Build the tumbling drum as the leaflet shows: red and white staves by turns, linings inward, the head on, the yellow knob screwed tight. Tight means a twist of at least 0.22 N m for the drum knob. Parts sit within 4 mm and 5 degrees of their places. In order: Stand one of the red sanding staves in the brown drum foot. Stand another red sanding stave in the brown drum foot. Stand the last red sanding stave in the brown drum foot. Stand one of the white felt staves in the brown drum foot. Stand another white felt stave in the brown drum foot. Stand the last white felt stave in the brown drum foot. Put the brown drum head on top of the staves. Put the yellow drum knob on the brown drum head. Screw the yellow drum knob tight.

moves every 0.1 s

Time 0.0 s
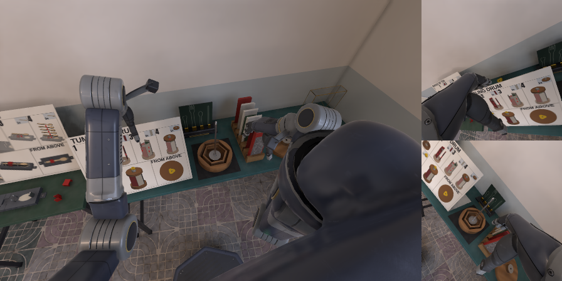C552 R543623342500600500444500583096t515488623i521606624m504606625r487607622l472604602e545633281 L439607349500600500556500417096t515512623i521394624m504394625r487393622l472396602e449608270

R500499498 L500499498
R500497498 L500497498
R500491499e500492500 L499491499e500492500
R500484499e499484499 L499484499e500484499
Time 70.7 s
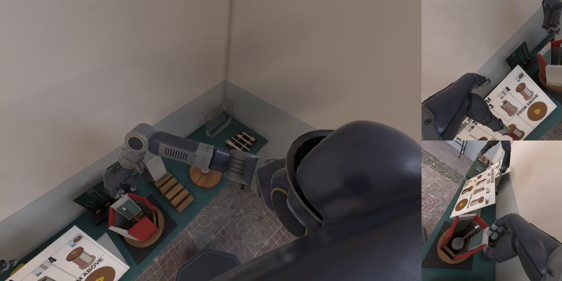C552 R431648315498600498409498458023t515528624i523566626m506566625r490540566l479539559e528618317 L385636248500600500556500417096t515512623i521394624m504394625r487393622l472396602e454634217

R508502534501529500500
R508502534500529499500
R508501534500530499500
R508502534500530499500
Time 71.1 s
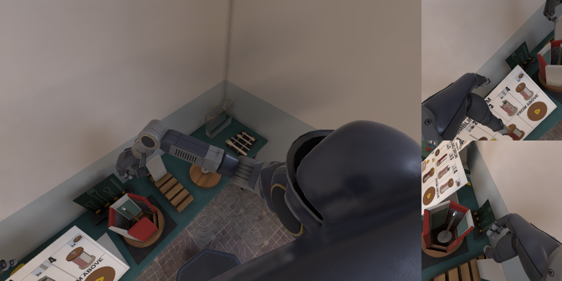C552 R434649330499600499400499503023t515528624i523566626m506566625r490540566l479539559e532622313 L385636248500600500556500417096t515512623i521394624m504394625r487393622l472396602e454634216

R507502534501530499500
R507501533501530499500e500500499
R508502533500529499500e498499501
R508505533500529499500e495499501
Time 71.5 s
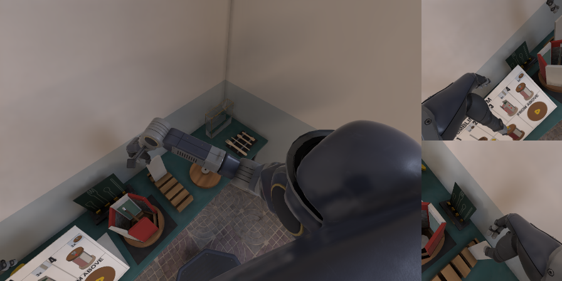C552 R438650346500600499412500547023t515528624i523566626m506566625r490540566l479539559e532622312 L385636248500600500556500417096t515512623i521394624m504394625r487393622l472396602e454634216

R507511529501526500500
R505519520501518500500
R503525509500510499500
R502523503
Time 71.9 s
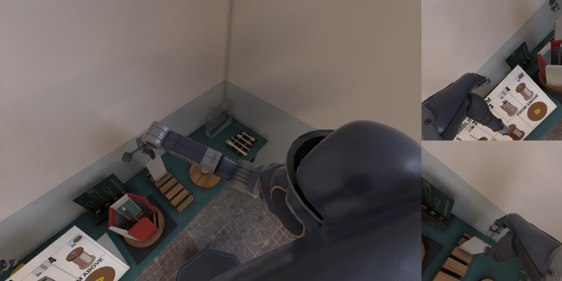C552 R440658356500600499429501570023t515528624i523566626m506566625r490540566l479539559e531623311 L385636248500600500556500417096t515512623i521394624m504394625r487393622l472396602e454634216

R501517500
R501508499
hold
hold
hold
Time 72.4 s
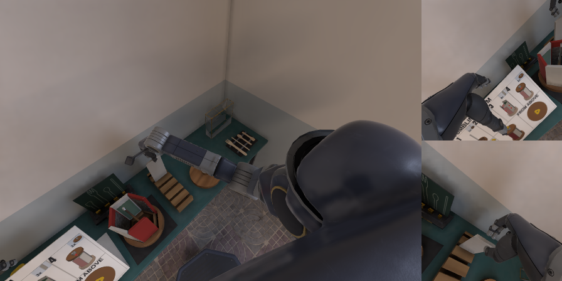C552 R440663356501600499429501571023t515528624i523566626m506566625r490540566l479539559e531624310 L385636248500600500556500417096t515512623i521394624m504394625r487393622l472396602e454634216

hold
R500499499
hold
R500499499
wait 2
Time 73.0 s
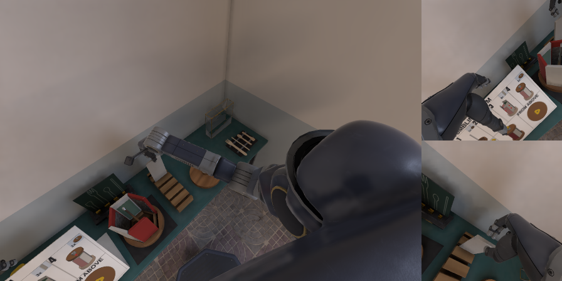C552 R440663356501600499429501571023t515528624i523566626m506566625r490540566l479539559e531624310 L385636248500600500556500417096t515512623i521394624m504394625r487393622l472396602e454634216

R501507499501500501500
R501514499
R501516499
R500514499
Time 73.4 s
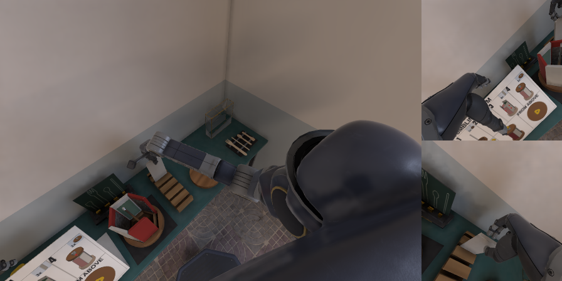C552 R439669356500600500429500571023t515528624i523566626m506566625r490540566l479539559e531625308 L385636248500600500556500417096t515512623i521394624m504394625r487393622l472396602e454634216

R501509499
hold
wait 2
Rt500505500i500494500m500495500
hold
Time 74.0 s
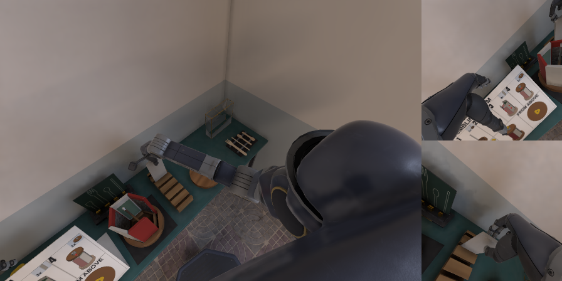C552 R440670356500600500429500571021t515528624i523565626m506565625r490540566l479539559e531625308 L385636248500600500556500417096t515512623i521394624m504394625r487393622l472396602e454634216

Rt500505500i500494500m500495500
Rt500505500i500494500m500495500
Rt500504500i500494500m500495500
Rt500504500i500494500m500495500
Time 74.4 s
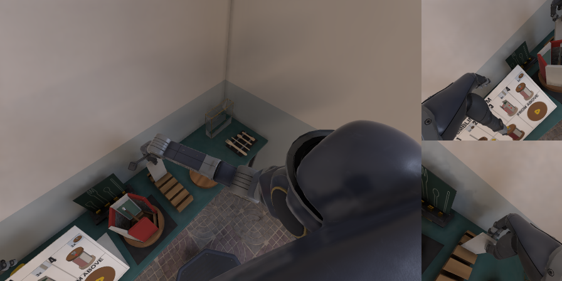C552 R440670356500600500429500571008t515534625i524557626m506558625r490540566l479539559e531625307 L385636248500600500556500417096t515512623i521394624m504394625r487393622l472396602e454634216

Rt500500499i500498499m500495500
Rt500503499i500497499m500499500
Rt501508498i499496499m500499499r500500499
Rt501513497i499494499m500498498r500500497l500500498
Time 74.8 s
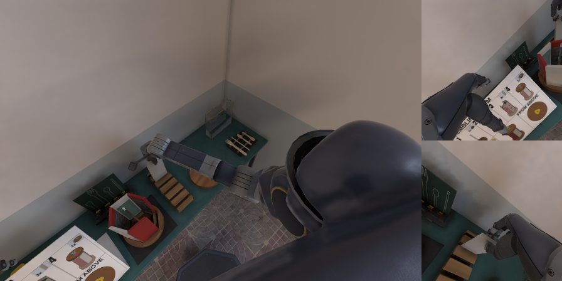C552 R439670356500600500429500571007t515534625i524556626m506556626r490540566l479539559e531625308 L385636248500600500556500417096t515512623i521394624m504394625r487393622l472396602e454634216

Rt501514496i498493497m500495497
Rt501512496r500500497l501500497
Rt501513496i498492497m499494497r500500497l501501497
hold
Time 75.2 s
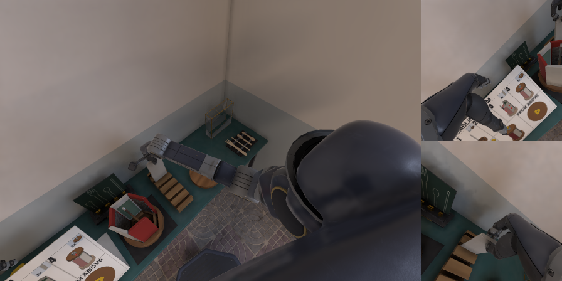C552 R440670356500600500429500571005t515535624i523556626m507556625r490540562l479539556e531625307 L385636248500600500556500417096t515512623i521394624m504394625r487393622l472396602e454634216

Rr500500497l500500498
Rr500500497l500500498
hold
R501495500i499492497r500501497l500501498
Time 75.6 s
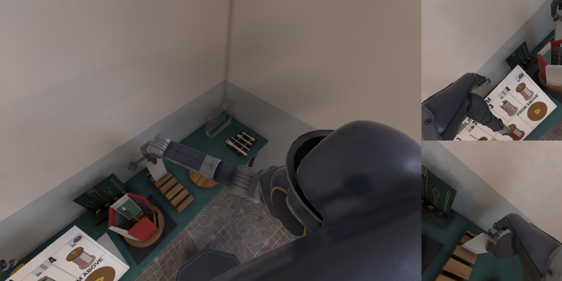C552 R440670356500600500429500571005t515535624i523555626m506556625r491540559l479540553e531625307 L385636248500600500556500417096t515512623i521394624m504394625r487393622l472396602e454634216

R501487500
R501480500
R501476499r499501499l500501499
R501476499
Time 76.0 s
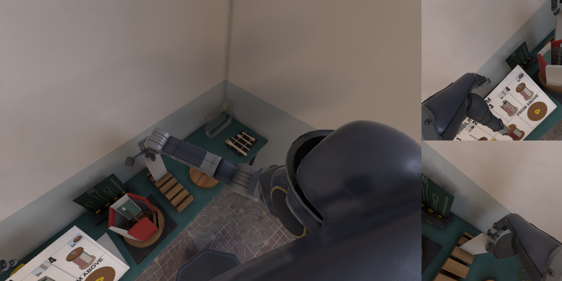C552 R440662356500600500429499571005t515535625i524555626m506556625r490542557l479541552e531624309 L385636248500600500556500417096t515512623i521394624m504394625r487393622l472396602e454634216

R500481499
R501488496500498500500t502513496r500502499l500501499e501497506
R503495491500495500500
R506498483500490500500
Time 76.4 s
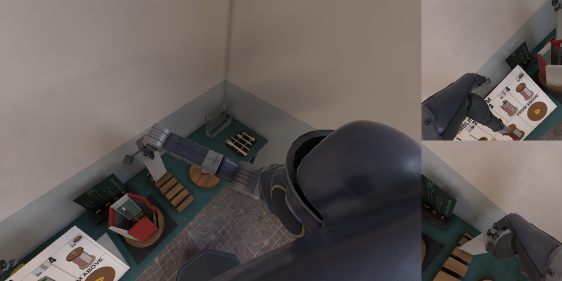C552 R440658353500600500425499567005t515535625i524555626m506556625r490543556l478542551e532624310 L385636248500600500556500417096t515512623i521394624m504394625r487393622l472396602e454634216

R509499472500482500500
R510499465500478501500
R511499462500476500500
R511499461500475500500
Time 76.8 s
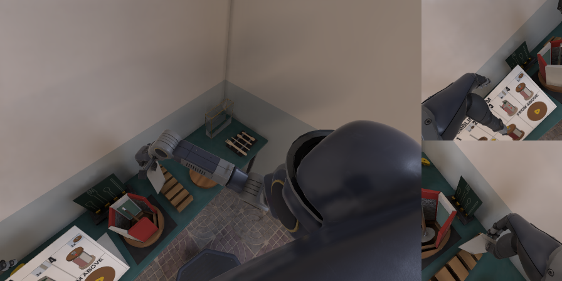C552 R444657338499600501407499538005t515535625i524555626m506556625r490543556l478542551e538628303 L385635248500600500556500417096t515512623i521394624m504394625r487393622l472396602e454634217

R510500460499475500500
R509500459499475499500
R508500458500474500500e507502492
R506500458500475500500
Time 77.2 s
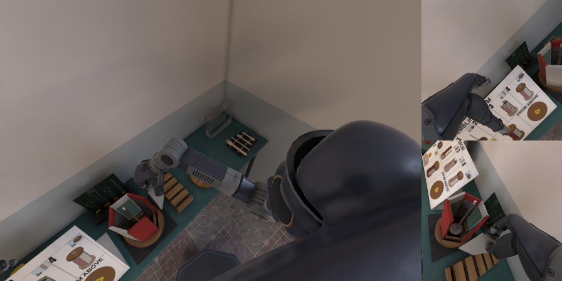C552 R448658320499600501400499499005t515535625i524555626m506556625r490543556l478542551e543630297 L385636248500600500556500417096t515512623i521394624m504394625r487393622l472396602e454634217

R504501459500478499500
R503502466499482500500
R502503477499488500500
R501503487500493500500
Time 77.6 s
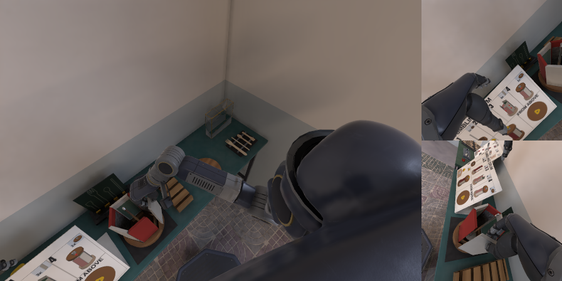C552 R448659307499600500403499475005t515535625i524555626m506556625r490543556l478542551e543631294 L385636248500600500556500417096t515512623i521394624m504394625r487393622l472396602e454634217

R501502494
R501501498499499500500
R501500499
hold
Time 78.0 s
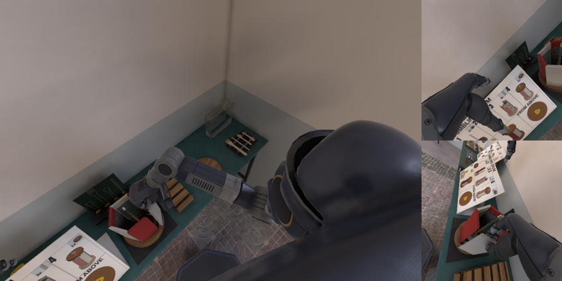C552 R448659306499600500404499474005t515535625i524555626m506556625r490543556l478542551e543631294 L385636248500600500556500417096t515512623i521394624m504394625r487393622l472396602e454634217

hold
R496500498501501499500
R491501496501502499500
R490502495500502500500
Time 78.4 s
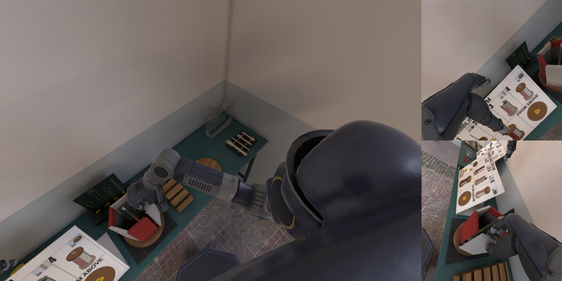C552 R445660305500600500403500475005t515535625i524555626m506556625r490543556l478542551e542630296 L385636248500600500556500417096t515512623i521394624m504394625r487393622l472396602e454634217

R491501496500502500500
R494500497
hold
R500499499
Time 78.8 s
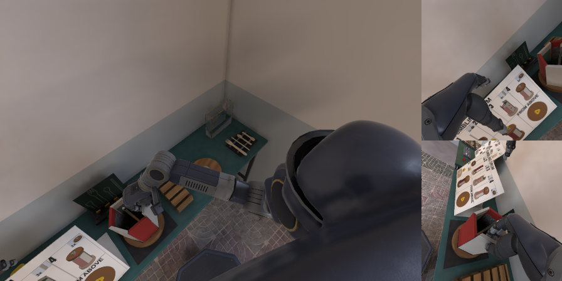C552 R443660304501600500403501477005t515535625i524555626m506556625r490543556l478542551e540629298 L385636248500600500556500417096t515512623i521394624m504394625r487393622l472396602e454634217

hold
hold
hold
R501500499500501500500
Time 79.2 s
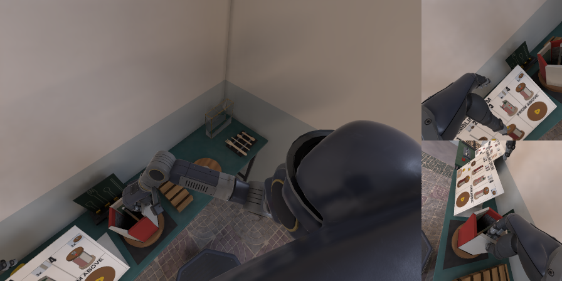C552 R443660304500600500403500477005t515535625i524555626m506556625r490543556l478542551e540629298 L385636248500600500556500417096t515512623i521394624m504394625r487393622l472396602e454634217

R501501499t503513496i498491497m500495498
R501503499
R501505499
R502505499
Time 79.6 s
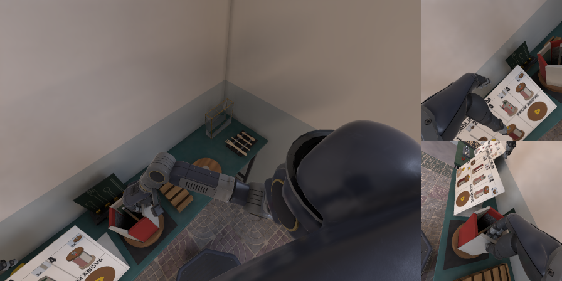C552 R443662304500600500403500477005t515535625i525554626m506556625r490543556l478542551e540630297 L385636248500600500556500417096t515512623i521394624m504394625r487393622l472396602e454634217

R502505500
R502507500
R501499499500500500500
hold
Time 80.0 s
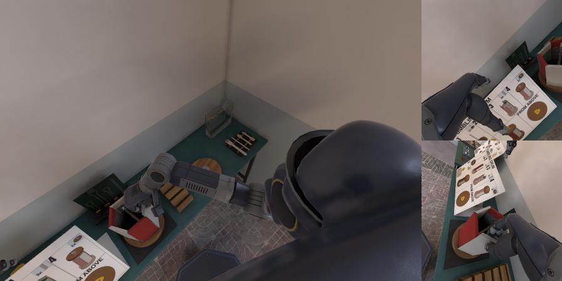C552 R443662304500600500403500477005t516535625i525554626m506556625r490543556l478542551e540630297 L385636248500600500556500417096t515512623i521394624m504394625r487393622l472396602e454634217

hold
hold
hold
hold
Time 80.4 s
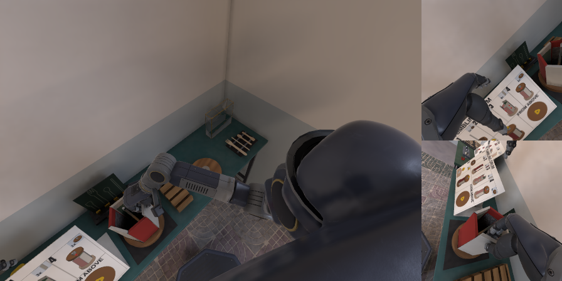C552 R443662304500600500403500477005t516535625i525554626m506556625r490543556l478542551e540630297 L385636248500600500556500417096t515512623i521394624m504394625r487393622l472396602e454634217

R501495500
R501493500
R501495499
hold
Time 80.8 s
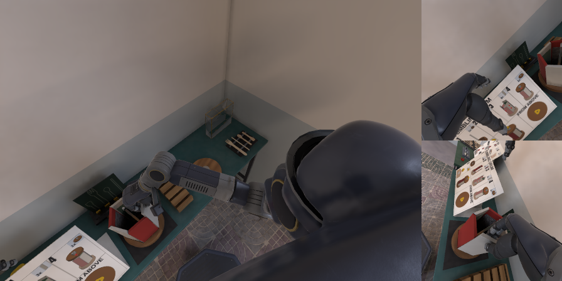C552 R443660304500600500403500478005t516535625i525554626m506556625r490543556l478542551e540630297 L385636248500600500556500417096t515512623i521394624m504394625r487393622l472396602e454634217

hold
hold
R502500500500501500500
R502501500500502501500
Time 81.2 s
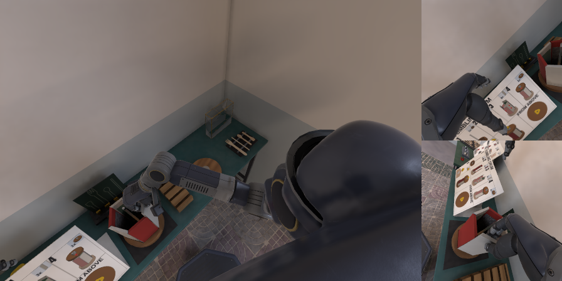C552 R443661304500600500402500479005t516535625i525554626m506556625r490543556l478542551e540630297 L385636248500600500556500417096t515512623i521394624m504394625r487393622l472396602e454634217

R501501500500503502500
R501501500
R502501499
R502501499501501500500
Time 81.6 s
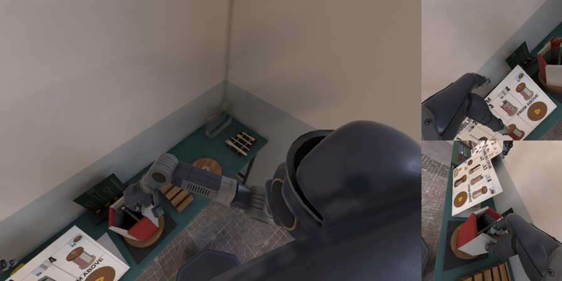C552 R443661304498600500402499481005t516535625i525554626m506556625r490543556l478542551e541631294 L385636248500600500556500417096t515512623i521394624m504394625r487393622l472396602e454634217

hold
hold
hold
R501499500499499501500
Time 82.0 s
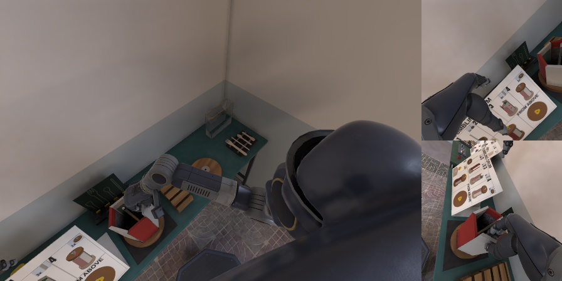C552 R443662304498600501402498481005t516535625i525554626m506556625r490543556l478542551e541631294 L385636248500600500556500417096t515512623i521394624m504394625r487393622l472396602e454634217

R500499499
R500501499500499500500
R501503499
R501505499
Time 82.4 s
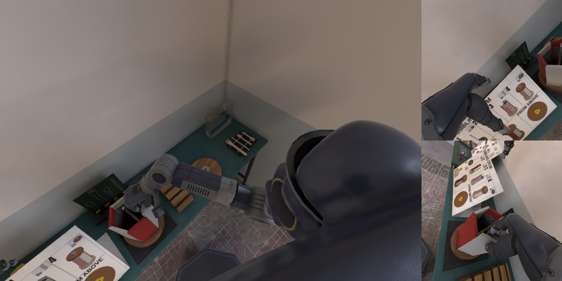C552 R443663304498600500402498480005t516535625i525554626m506556625r490543556l478542551e541631294 L385636248500600500556500417096t515512623i521394624m504394625r487393622l472396602e454634217

R501505499
R501505500
R501505500499500501500
R502505499
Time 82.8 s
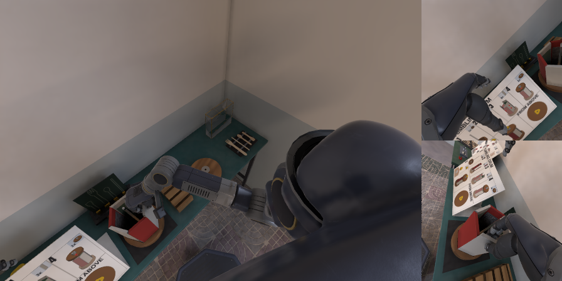C552 R443665304497600499402497480005t516535625i525554626m506556625r490543556l478542551e542631293 L385636248500600500556500417096t515512623i521394624m504394625r487393622l472396602e454634217

R502504499
R501504499
R501505500
R501505500
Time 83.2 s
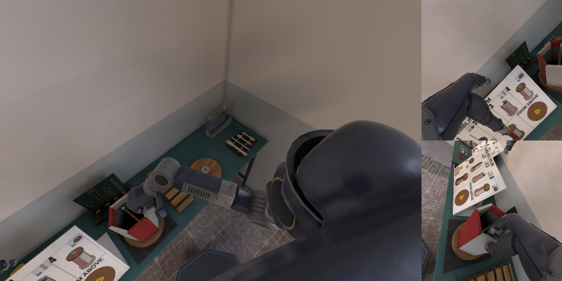C552 R443668304497600499402497480005t516535625i525554626m506556625r490543556l478542551e542631291 L385636248500600500556500417096t515512623i521394624m504394625r487393622l472396602e454634217

R501505500
R501505499
R501504499
R501502499
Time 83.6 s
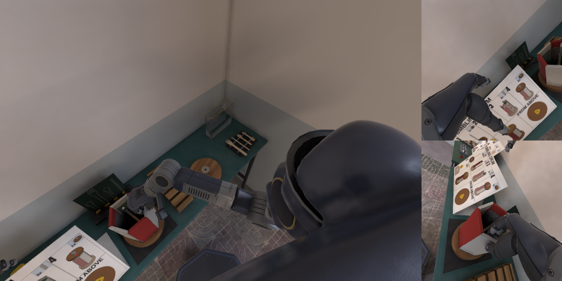C552 R443670304497600499402497480005t516535625i525554626m506556625r490543556l478542551e542632291 L385636248500600500556500417096t515512623i521394624m504394625r487393622l472396602e454634217

hold
hold
R501499500
hold
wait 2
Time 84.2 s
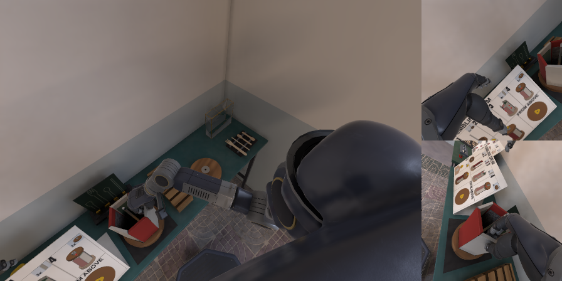C552 R443669304497600499402497480005t516535625i525554626m506556625r490543556l478542551e542632291 L385636248500600500556500417096t515512623i521394624m504394625r487393622l472396602e454634217

R501500499t501509497i498494498m500497499
Rt500502500i500499500m500499500
Rt500499500i500501500m500501500
Rt500498500i500502500m500503500
Rt500497500i500504500m500504500
Rt500495500i500507500m500506500r500499501l500500501
Rt500494500i500510500m500507500r500498504l500498504
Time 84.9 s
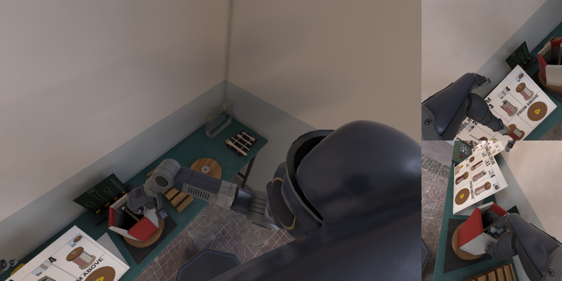C552 R443670304497600499402497480013t515531625i525559626m506561625r490543556l478542551e542632291 L385636248500600500556500417096t515512623i521394624m504394625r487393622l472396602e454634217

Rt500497499i499508499r500499503l500499503
Ri499504499r500498506l500499504
Rr500499504
R501497499r500500504l501498504
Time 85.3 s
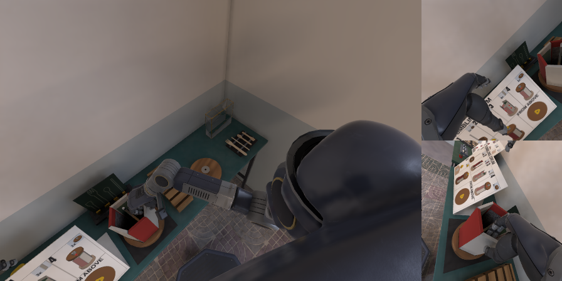C552 R443670304497600499402497480023t515528624i524566625m506566625r490541562l478541555e542632291 L385636248500600500556500417096t515512623i521394624m504394625r487393622l472396602e454634217

R501491499r500500503l501498503
R501482500l501499503
R502466500r500500502
R504456503500501500500r500500502
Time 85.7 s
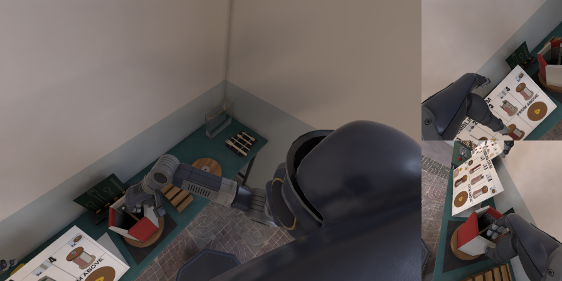C552 R443661304497600499402497480022t515528624i524566625m506566625r490541565l479539559e541631294 L385636248500600500556500417096t515512623i521394624m504394625r487393622l472396602e454634217

R512459513500504499500r500499501l500500501
R521471524499507499500
R530489533499510500500
R536503539500512500500
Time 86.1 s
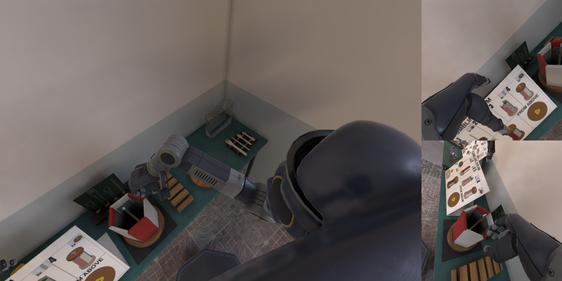C552 R451649314497600499401497490022t515528624i524566625m506566625r490540566l479539560e543631294 L385636248501600500556500417096t515512623i521394624m504394625r487393622l472396602e454634217

R537507541500513499500
R536508541500512499500
R536508542500512499500e507501492
R536508542500513499500
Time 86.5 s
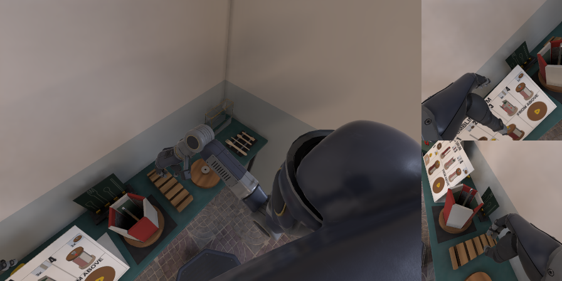C552 R467652333498600499401498510022t515528624i524566625m506566625r490540566l479539560e546632286 L385636248500600500556500417096t515512623i521394624m504394625r487393622l472396602e454634217

R537508542500513498500
R536508541500512499500
R535509540501512499500
R533513538501512499500
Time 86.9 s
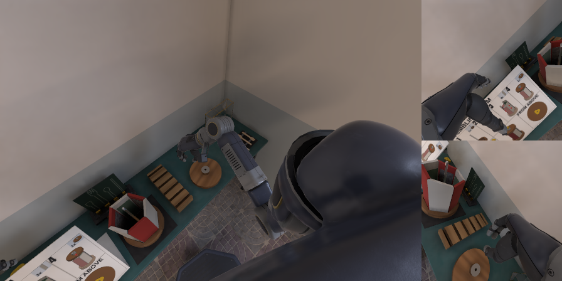C552 R483656351499600499404499529022t515528624i524566625m506566625r490540566l479539560e548632287 L385636248500600500556500417096t515512623i521394624m504394625r487393622l472396602e454634217

R530520533500510499500
R525527528500509499500
R518534520501507500500
R512539512501504500500
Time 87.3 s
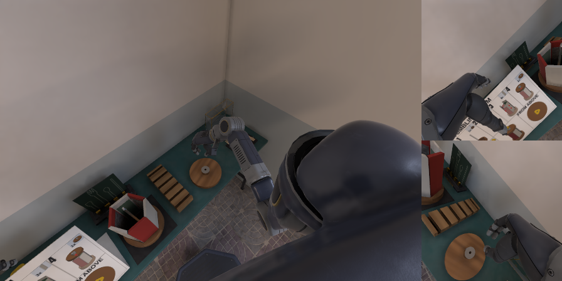C552 R495668364499600499409500542022t515528624i524566625m506566625r490540566l479539560e549632287 L385636248500600500556500417096t515512623i521394624m504394625r487393622l472396602e454634216

R506541505e501500497
R502541501501501500500e501500498
R501542499
R500538498
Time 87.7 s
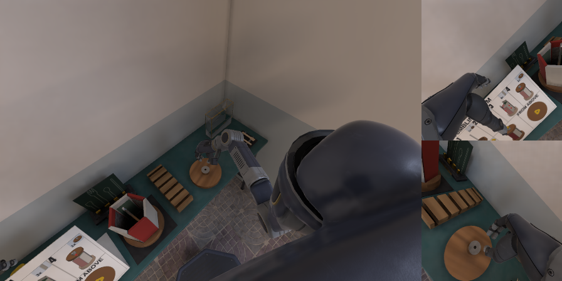C552 R496687366500600499410500544022t515528624i524566625m506566625r490540566l479539560e549632286 L385636248500600500556500417096t515512623i521394624m504394625r487393622l472396602e454634216

R500528499
R500518499
R500508499
R500501499
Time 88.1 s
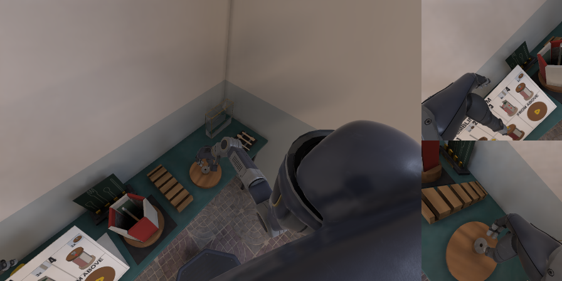C552 R496696366500600499410500544022t515528624i524566625m506566625r490540566l479539560e549632287 L385636248500600500556500417096t515512623i521394624m504394625r487393622l472396602e454634216

hold
hold
R501504499t500493500i500507500m500507500
R501509499t500485500i500515500m500515500
R501512500t500478500i500521500m500521500
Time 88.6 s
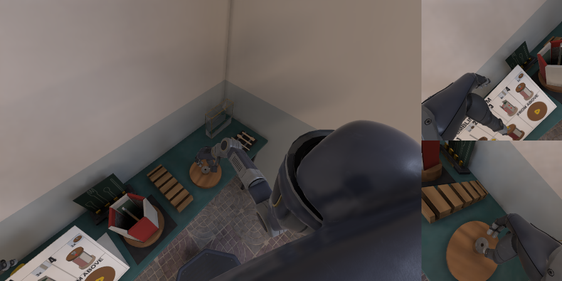C552 R496698366500600500410500544035t515522624i524572625m506572625r490540566l479539560e549632287 L385636248500600500556500417096t515512623i521394624m504394625r487393622l472396602e454634216

R501515500t500483500
R501518499
R501520499
R500518499
